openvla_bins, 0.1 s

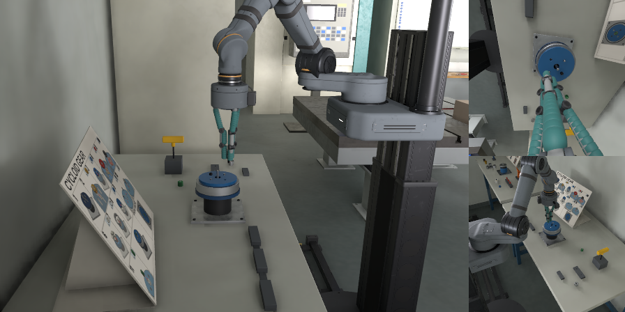R -16 -3 1220, -2 96 29, -60 22 -77, 9. Base. Camera 532, 2 -95 -30

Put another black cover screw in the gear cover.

128 128 127 128 126 127 13 128 128 128
